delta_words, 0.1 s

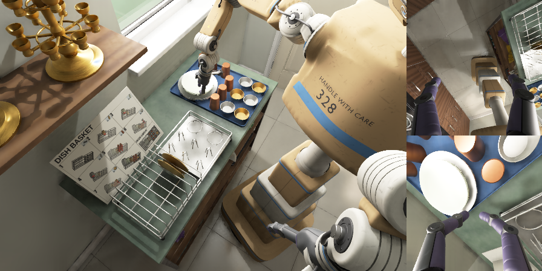R -9 866 822, -16 96 23, 17 25 -95, 18, tips 0 -18 146, 0 17 146. L 188 510 30, 0 100 0, -55 0 84, 126, tips 0 75 146, 0 -74 147. Base. Camera 1848, 1 85 53, 100 -1 0

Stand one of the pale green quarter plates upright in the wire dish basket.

R right 9 down 19 away 37 tipaway 5 ccw 4 tipright 1 close 1t500501500i500500500 L right 0 tipaway 0 B500500500
